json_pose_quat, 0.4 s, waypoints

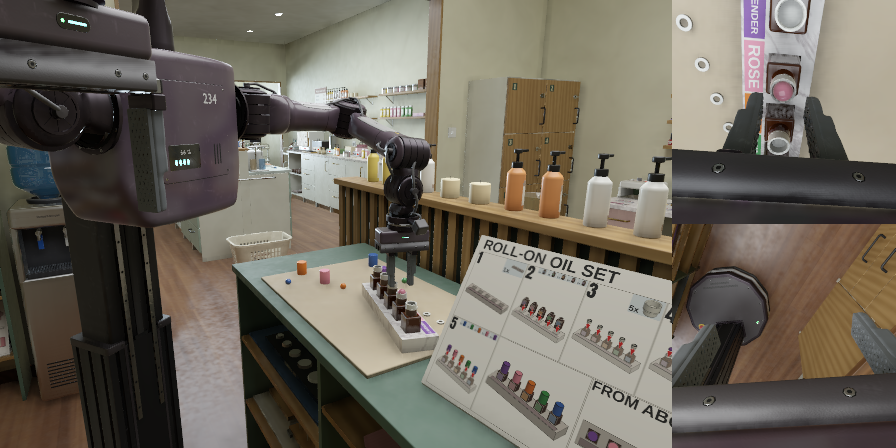R 403 -401 426, 0 0 -100, 0 -100 0, 110. L 400 325 129, 0 0 -100, -80 -59 0, 34. Base. Camera 666 -571 478, -42 88 -23, 90 43 -1
{"right": {"position": [0.403, -0.401, 0.426], "rotation": [0.000, -1.000, 0.000, 0.001], "gripper": 0.110}, "left": {"position": [0.400, 0.325, 0.129], "rotation": [0.001, 0.893, -0.450, 0.000], "gripper": 0.034}, "base": [0.000, 0.000, 0.000]}

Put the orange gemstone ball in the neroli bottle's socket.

{"right": {"position": [0.401, -0.401, 0.427], "rotation": [0.000, -1.000, 0.000, 0.000]}, "left": {"position": [0.334, 0.375, 0.149], "rotation": [0.001, 0.902, -0.432, -0.001]}}
